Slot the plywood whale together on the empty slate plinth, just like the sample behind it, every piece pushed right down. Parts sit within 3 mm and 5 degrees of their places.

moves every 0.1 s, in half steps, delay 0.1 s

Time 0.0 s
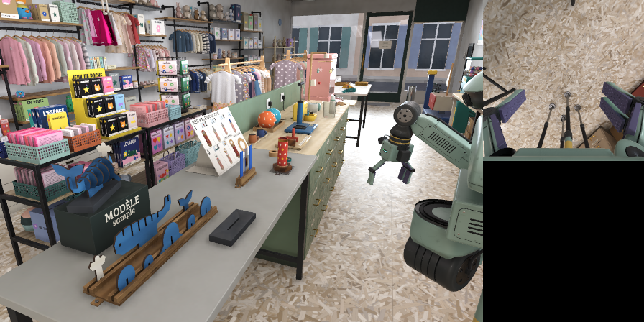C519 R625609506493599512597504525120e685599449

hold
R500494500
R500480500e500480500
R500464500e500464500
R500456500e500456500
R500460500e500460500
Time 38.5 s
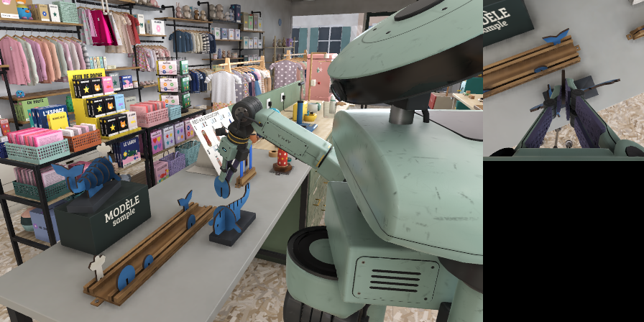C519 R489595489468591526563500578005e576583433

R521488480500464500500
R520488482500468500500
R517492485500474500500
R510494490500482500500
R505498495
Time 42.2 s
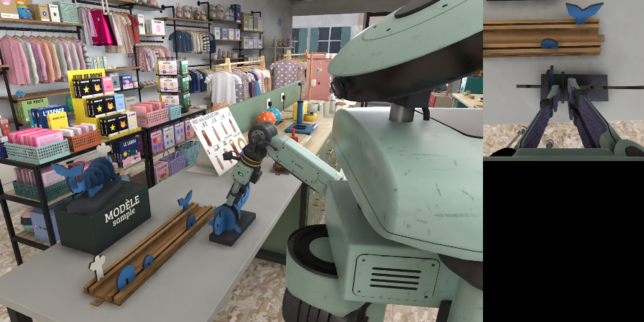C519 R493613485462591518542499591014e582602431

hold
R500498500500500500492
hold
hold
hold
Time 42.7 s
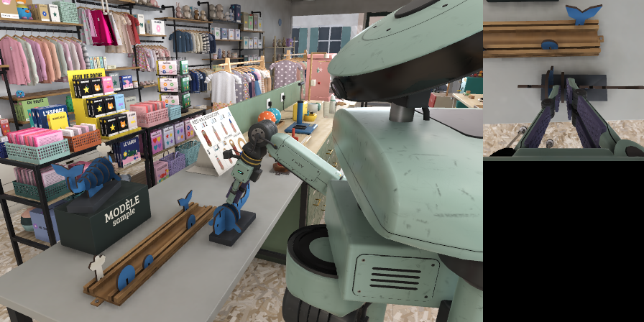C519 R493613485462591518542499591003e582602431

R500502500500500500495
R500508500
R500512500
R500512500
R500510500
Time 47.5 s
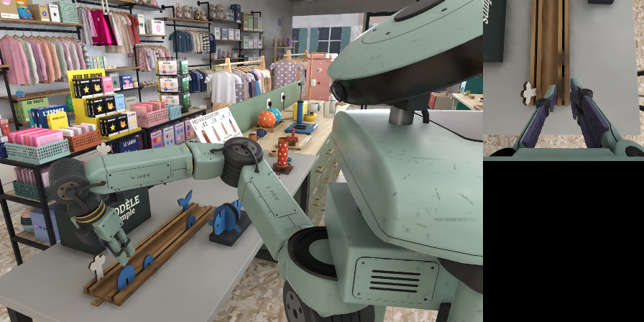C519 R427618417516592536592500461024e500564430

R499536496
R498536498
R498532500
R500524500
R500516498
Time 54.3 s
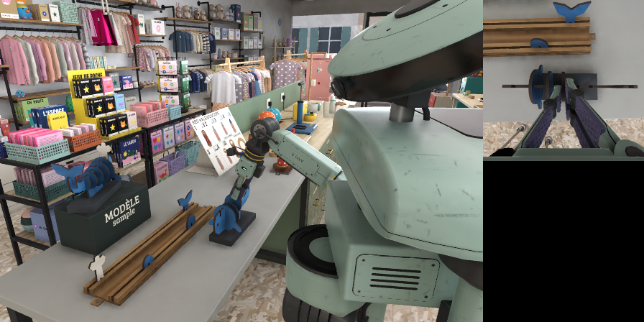C519 R497613492464592517542500591005e581598432

R500516500
R500520500
R500518500500500500514
R500512502500500500508
R500506502
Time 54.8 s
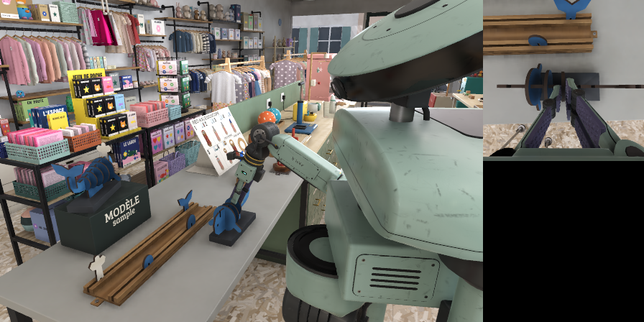C519 R497617492464592517543500591013e582600431

hold
R500500498
R500494498
R500488500
R500486500
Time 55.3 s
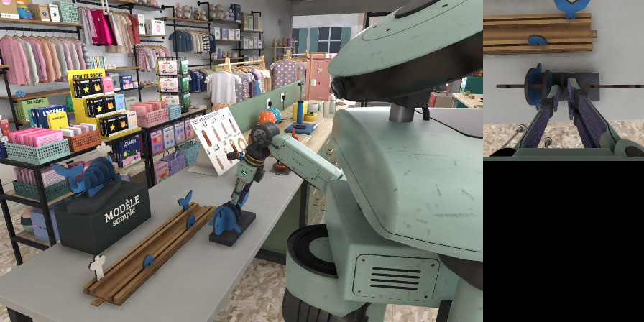C519 R497615492464592517542500591014e582599431

R500488500
hold
hold
R500500500500500500492
hold
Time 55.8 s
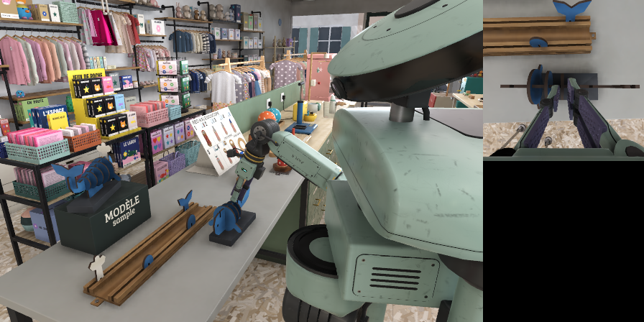C519 R497614492464592517542500591010e582598432

hold
hold
R500500500500500500495
R500506500
R500512500
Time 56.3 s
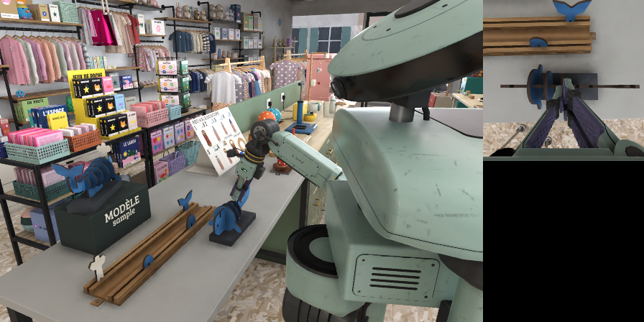C519 R497615492464592517542500591000e582599431

R500514500
R500512500
hold
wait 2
R500496500
R500488500
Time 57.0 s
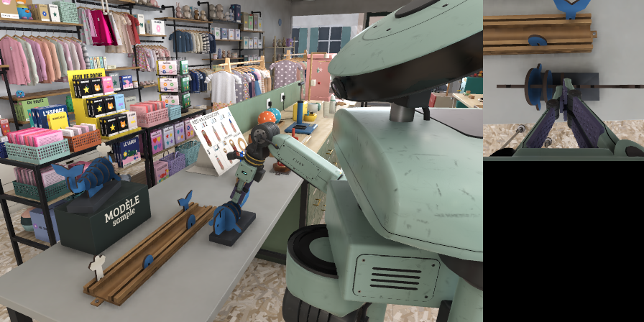C519 R497616492464592517542500591000e582600431

R498478500500502500500
R498472498500504500524
R499468496500510500500
R500464492500518500500
R499470487500528500500
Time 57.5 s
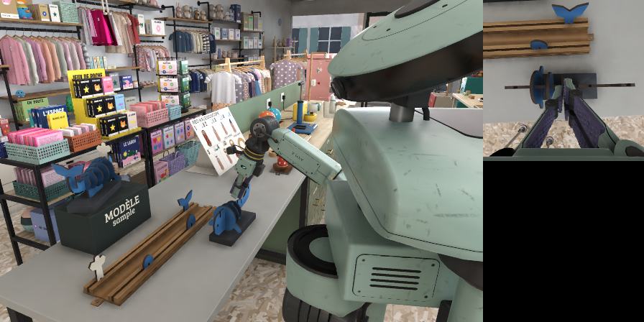C519 R496608491466592519549500587012e582595432

R499478487500534500500
R495486487500536500500
R491490486500538500500
R486492487500538500500
R484494490502538500500
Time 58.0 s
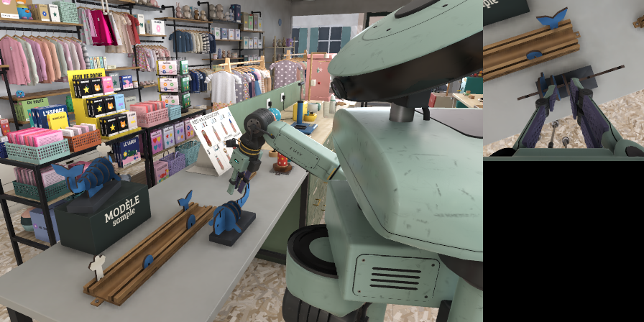C519 R495605488473592529573500569024e582589431

R479498492502538500500
R477502493500538500500
R473506492500538500500
R468506495500538500500
R464510497500538500500
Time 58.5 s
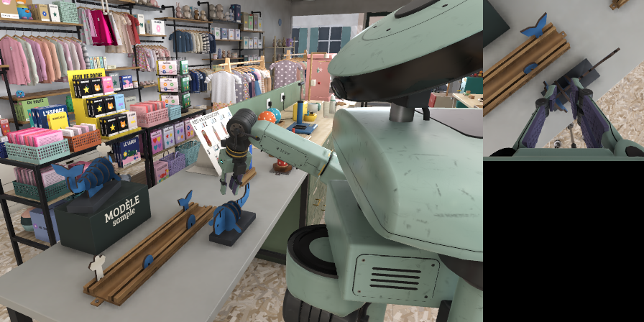C519 R489605486484591537592500540024e575583434

R462512498500538500500
R457516499500538500500
R455516501502538500500e449460510
R451520502502538500500e441460510
R448522503500538500500
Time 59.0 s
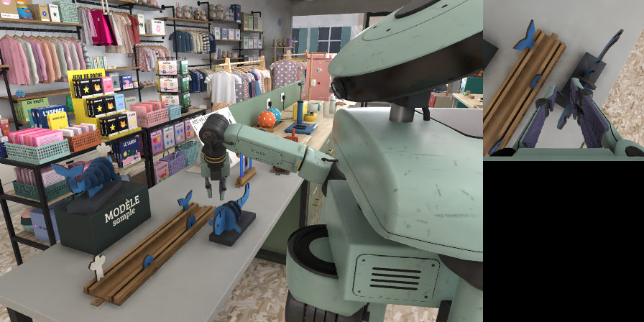C519 R477609486500591541600499502024e561576438

R441526506500538500500
R441530508502538500500
R443528507502534500500
R443528507502532500500
R456522505500526500500
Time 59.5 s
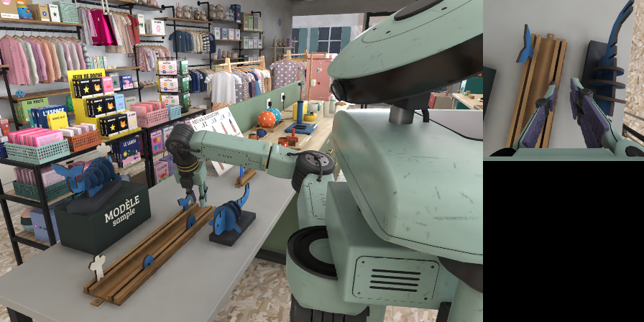C519 R462617488513591539595499469024e540576442

R469518504500518500500
R485508503
R494504501502502502500
hold
hold
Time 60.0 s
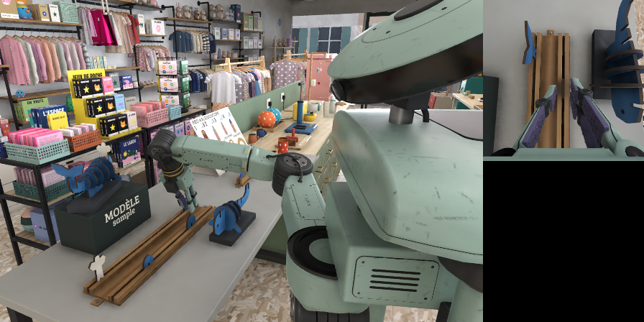C519 R457619488516591538592500461024e534577442

R500508498
R498518498e502494498
R498530498e503486496
R498536498
R501536496
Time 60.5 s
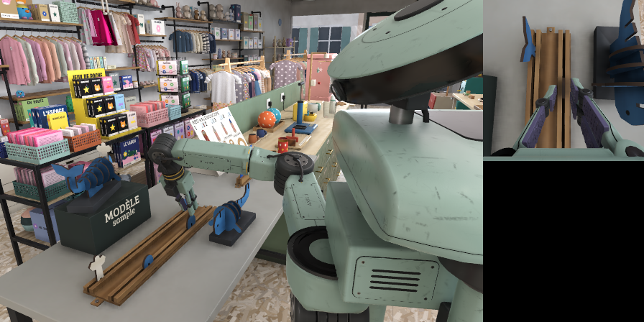C519 R457624488516591538592500461024e534576442

R500532498
R500524500
R498514500
R500506500
R500502500
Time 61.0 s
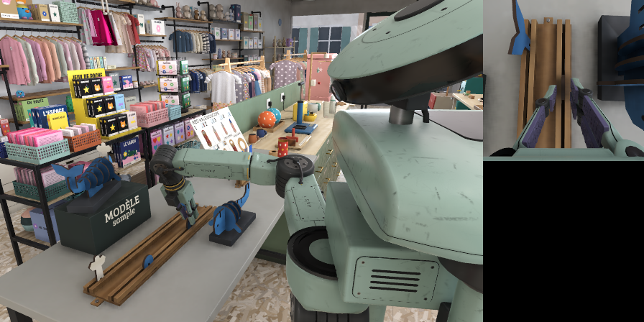C519 R457630487516591538592500461024e535578442

R500500500500500500476
hold
hold
hold
hold
